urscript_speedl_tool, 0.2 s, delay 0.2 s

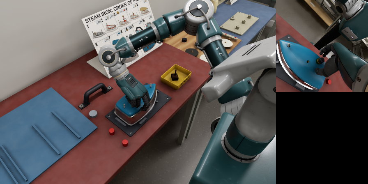R -2 616 524, 1 100 -1, 83 -1 -56, 50, tips 15 12 124, 24 77 125, 6 76 125, -10 40 64, -22 40 58. Base. Camera 707, 0 72 69, 100 0 0

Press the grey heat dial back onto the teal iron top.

speedl(in_tool([0.002, 0.000, -0.088, 0.03, 0.00, -0.25]), a=5)
rq_move(136)
set_thumb([0.000, 0.012, 0.000])
set_index([0.000, 0.000, 0.000])
set_middle([0.000, 0.000, 0.000])
set_ring([0.000, 0.000, 0.000])
set_little([0.000, 0.000, 0.000])
set_base([0.000, 0.000, 0.00])
